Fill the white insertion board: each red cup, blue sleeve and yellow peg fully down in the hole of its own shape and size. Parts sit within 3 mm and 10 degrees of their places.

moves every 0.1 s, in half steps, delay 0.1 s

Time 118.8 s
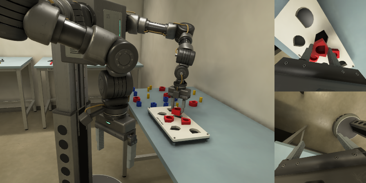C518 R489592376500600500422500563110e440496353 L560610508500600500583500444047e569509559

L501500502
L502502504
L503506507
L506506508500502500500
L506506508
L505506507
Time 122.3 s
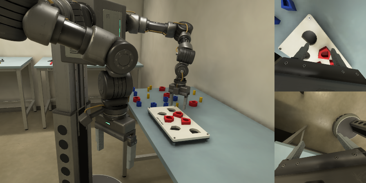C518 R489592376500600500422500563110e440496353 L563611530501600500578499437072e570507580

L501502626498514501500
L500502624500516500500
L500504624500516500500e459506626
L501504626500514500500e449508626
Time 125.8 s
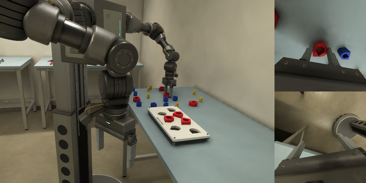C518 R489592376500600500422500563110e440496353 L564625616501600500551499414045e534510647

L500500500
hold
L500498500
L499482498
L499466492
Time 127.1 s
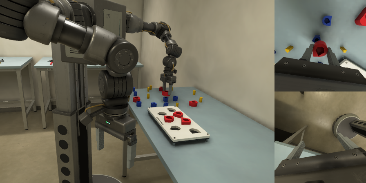C518 R489592376500600500422500563110e440496353 L555611580501600500560499420045e549509632

L469492379500488500500
L469492381500490500500
L469494381500490500500e560512369
L469494381501488502500
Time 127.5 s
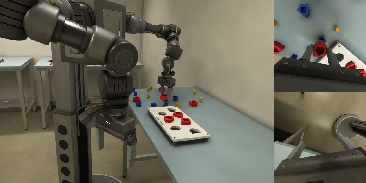C518 R489592376500600500422500563110e440496353 L549609555501600500566499425045e563512607

L469492379501488502500
L470492382500490500500
L471494389497490499500
L473496394498490501500e506494376
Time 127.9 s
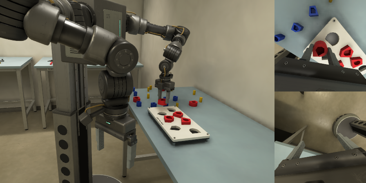C518 R489592376500600500422500563110e440496353 L543608533501600500571499430045e569514585

L476502412500492500500e502482386
L483506429500494500500e495490411
L489510453e493504447
L494512474498498501500
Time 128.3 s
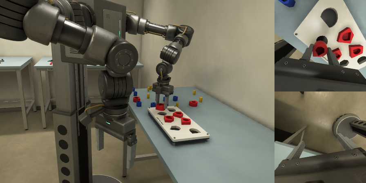C518 R489592376500600500422500563110e440496353 L539609515501600500575500434045e569513560

L496510491
hold
hold
hold
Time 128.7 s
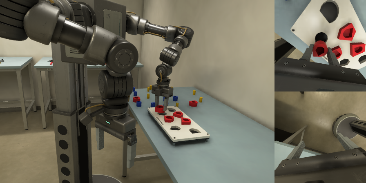C518 R489592377500600500422500563110e440496353 L538611514500600499576499434045e568514559

hold
L501500502
L504502505
L505506507502498499500
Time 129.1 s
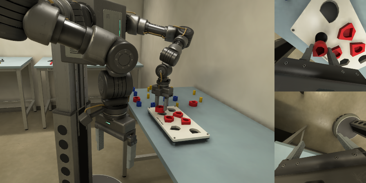C518 R489592376500600500422500563110e440496353 L538611514500600499575499434045e568514559

L505506507
L505506507
L506506508
L506506508
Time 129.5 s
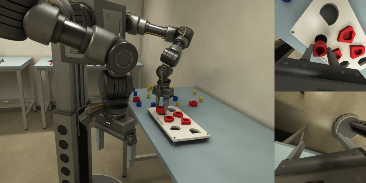C518 R489592376500600500422500563110e440496353 L540612515501600500576500435045e568515560

L506506508
L506506508
L506506508
L505506507
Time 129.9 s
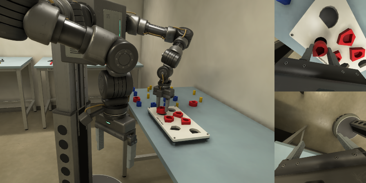C518 R489592376500600500422500563110e440496353 L541614517501600500576500435045e569516562

L505506507
L505508507
L504510505
L503510503
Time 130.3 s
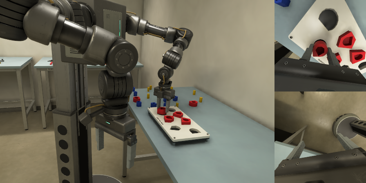C518 R489592376500600500422500563110e440496353 L542615518501600500576500435045e568517564

L501510502
L500510500
L500512500
L500510500
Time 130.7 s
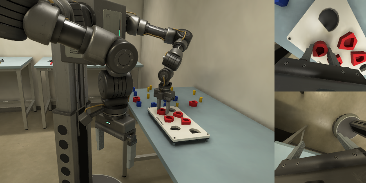C518 R489592376500600500422500563110e440496353 L542617518501600500576500435045e568518564

L501510502
hold
L500502500
hold
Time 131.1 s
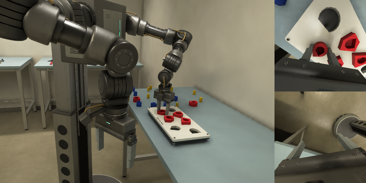C518 R489592376500600500422500563110e440496353 L542619518501600500576500435045e568520564

hold
L500502500500500500510
hold
hold
hold
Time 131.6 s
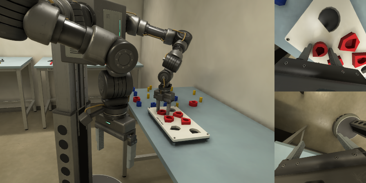C518 R489592376500600500422500563110e440496353 L542619518501600500576500435055e568520564

L501490502
L501476502
L502466510500498500500
L502464525
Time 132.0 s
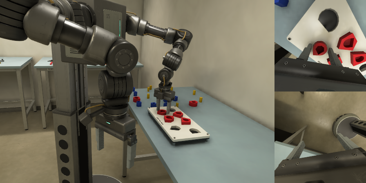C518 R489592376500600500422500563110e440496353 L542616518501600500576499435055e568519564

L505470554500494500519
L510482591501490502500e504478592
L513494614501488502500e498482620
L515498624500488500500e488486635
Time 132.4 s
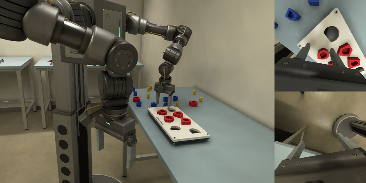C518 R489592376500600500422500563110e440496353 L544611535500600501580500440074e569513582

L513500625500488500500e475490643
L513502625500488500500e462488642
L513502623500488500500
L515502624500488500500
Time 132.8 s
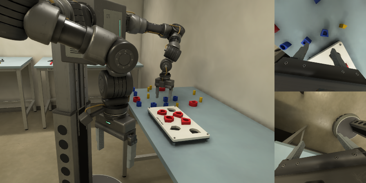C518 R489592376500600500422500563110e440496353 L547611561500600500585500448074e561510612

L515502624501488502500
L514502626500488500500
L514502622500488500500e416480605
L514502622500488500500e414480590
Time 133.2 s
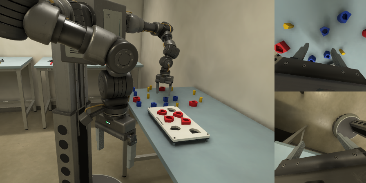C518 R489592377500600500422500563110e440496353 L550611587500600500589500455074e544507638

L516502621502488499500
L515502624502486499500
L514502622500486500500
L513502625500488500500
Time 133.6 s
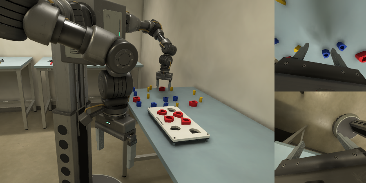C518 R489592376500600500422500563110e440496353 L553612613500600500593500464074e526504653

L515502624500488500500
L515502624502488499500
L515502619502488499500
L513502609502488499500
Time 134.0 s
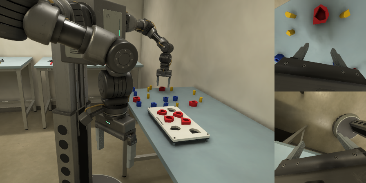C518 R489592376500600500422500563110e440496353 L556612639500600500596500472074e514503659

L511506598500490500500
L510510580500492500500
L507512558502494499500
L506514534
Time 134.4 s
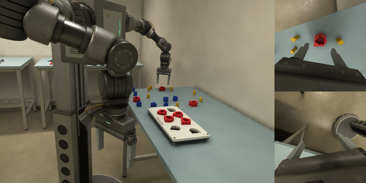C518 R489592377500600500422500563110e440496353 L558614655499600500597501477074e512503660

L503512516
L500508504500498500500
hold
L500500500
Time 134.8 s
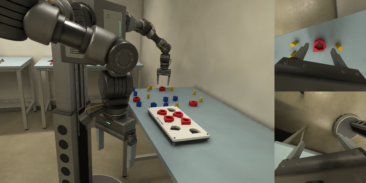C518 R489592376500600500422500563110e440496353 L558616658500600500598500479074e513504659

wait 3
L499508498500498500488
L499518498
L499530498500496500500
L500538500
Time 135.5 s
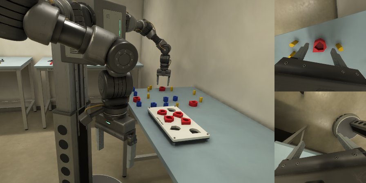C518 R489592376500600500422500563110e440496353 L558618658500600500598500480063e515505658

L500532500
L500522500
hold
L497502499
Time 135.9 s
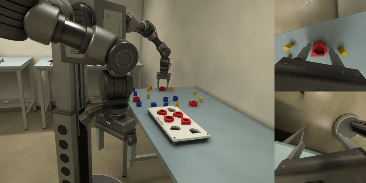C518 R489592376500600500422500563110e440496353 L558624658500600500598501481062e518507657

hold
L500500500500498500482
hold
L502500499500500500500
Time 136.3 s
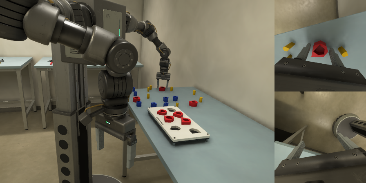C518 R489592376500600500422500563110e440496353 L558624658500600500598500482061e518507657

hold
hold
hold
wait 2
L499484498
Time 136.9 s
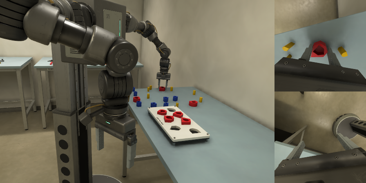C518 R489592376500600500422500563110e440496353 L558625658500600500598500482048e518507657

L498466490
L496452465
L496450434500502500500
L496462404500504500500
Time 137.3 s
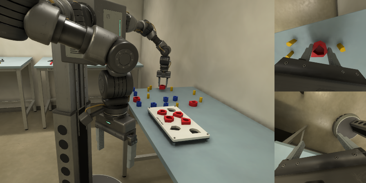C518 R489592377500600500422500563110e440496353 L558619655500600500598500482048e514505659

L496478382500504500500
L497490373500504500500
L497494373499504503500
L495494374499504503500
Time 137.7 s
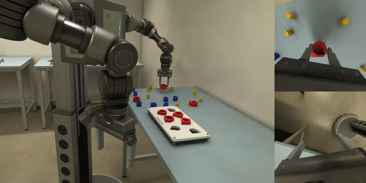C518 R489592376500600500422500563110e440496353 L557613629501600501598500479048e520505656

L495494374498504501500
L495494374500504500500e577514446
L494494372500504500500e585512434
L496494372500504500500e586512427
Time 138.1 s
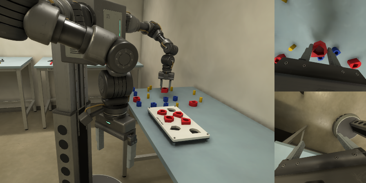C518 R489592377500600500422500563110e440496353 L556612603500600501597500476048e536508645

L495494374498504501500e584514415
L495494374498504501500
L494492377500504500500
L494492377500504500500
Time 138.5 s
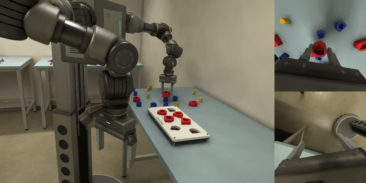C518 R489592376500600500422500563110e440496353 L555610576500600500596500473048e553511626

L495494374500504500500
L495494374500504500500e558508369
L495494374500504500500
L495492374498504501500
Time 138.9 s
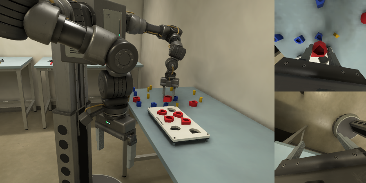C518 R489592376500600500422500563110e440496353 L554609550500600501596500471048e565514599

L495492374498504501500e526500370
L495492374500504500500e521482363
L496494376500504500500e510480364
L495494374500504500500
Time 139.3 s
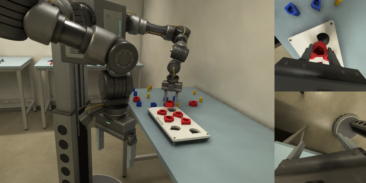C518 R489592376500600500422500563110e440496353 L553608527500600501595500468048e569513579

L496494376
L496492376497504499500
L495492379497504499500
L494496383500504500500e467496390
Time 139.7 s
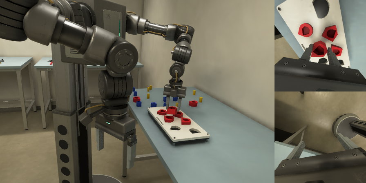C518 R489592376500600500422500563110e440496353 L553607497500600500594500465048e566512547

L494500394500504500500e464496398
L497506410
L497512430
L499516457
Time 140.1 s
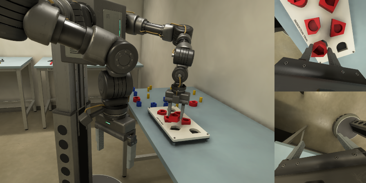C518 R489592376500600500422500563110e440496353 L552607476499600501593501463048e559513529

L500518480
L502512495
hold
L500500500
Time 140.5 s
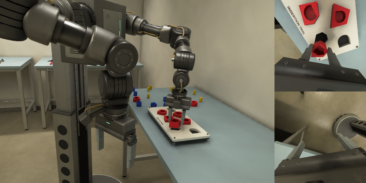C518 R489592376500600500422500563110e440496353 L552610472500600500593500463048e557515526

hold
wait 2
L499500503
L500502506
L503506507
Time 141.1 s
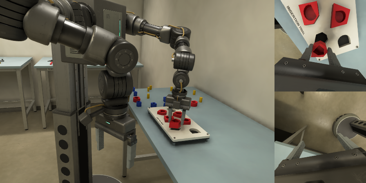C518 R489592376500600500422500563110e440496353 L552610472500600500593500463048e557515526

L503506507500502500500
L504506509
L504506509
L504506509
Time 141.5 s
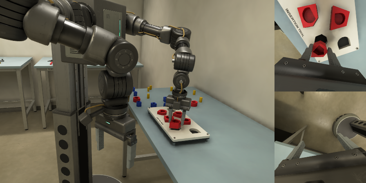C518 R489592376500600500422500563110e440496353 L552612474500600500593500463048e558516528

L502506510
L502506510
L503506507
L504506509
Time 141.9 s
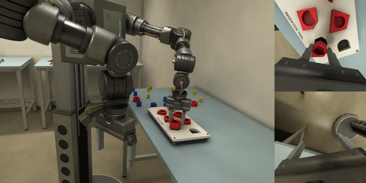C518 R489592376500600500422500563110e440496353 L553613476500600500593500463048e558516529

L504508509
L503508507
L502508506
L502510504
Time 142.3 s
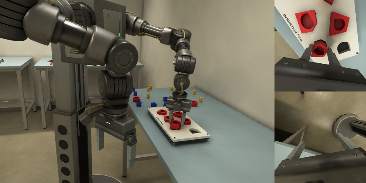C518 R489592376500600500422500563110e440496353 L554615477500600500593500463048e559518530

L501510502
L500510500
L498512501
L498510501
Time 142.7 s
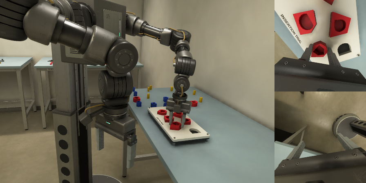C518 R489592376500600500422500563110e440496353 L554617477500600500593500463048e558519530

L498508501
L498506501
hold
hold
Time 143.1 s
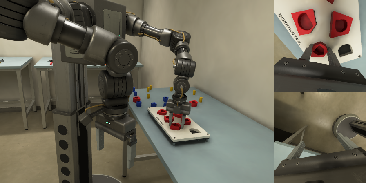C518 R489592376500600500422500563110e440496353 L554618477500600500593500463048e558520530

L500500500
hold
hold
hold
L500500500500500500510
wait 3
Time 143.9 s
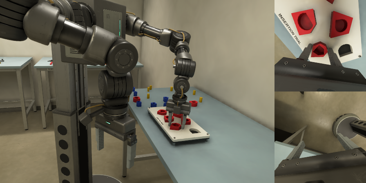C518 R489592376500600500422500563110e440496353 L554619477500600500593500463058e558520530

L500494500
L498482501
L503470507500502500500
L510466520500504500500
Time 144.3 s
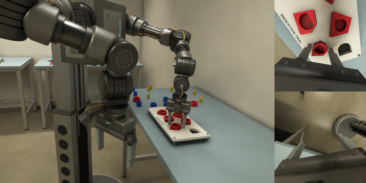C518 R489592376500600500422500563110e440496353 L554615478500600500593500462058e559518531

L520470542500510500514
L535478572500518500500
L547490595500524500500
L554498608500526500500
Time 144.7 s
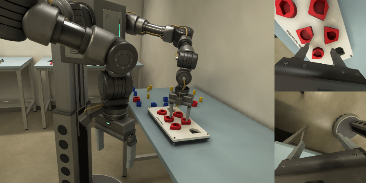C518 R489592376500600500422500563110e440496353 L560611491500600500588500452072e565513544

L555502609500526500500e527478601
L553502610500526500500e521478597
L552502608500526500500e515480598
L552502608500526500500e509482598
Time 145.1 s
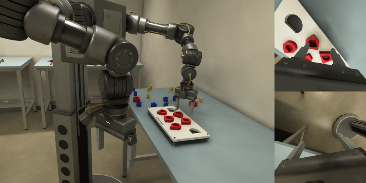C518 R489592376500600500422500563110e440496353 L572611514501600500577499436072e570509565

L552504608500526500500e504482592
L555502609500528500500
L555504611500528500500
L555502609500526500500
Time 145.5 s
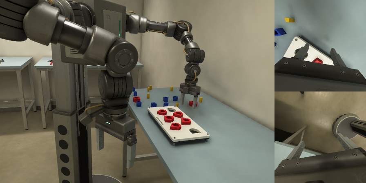C518 R489592376500600500422500563110e440496353 L583612537501600500562499422072e570506584

L553502606500526500500
L555502609502526499500e485500572
L550502605500526500500
L546504600500524500500
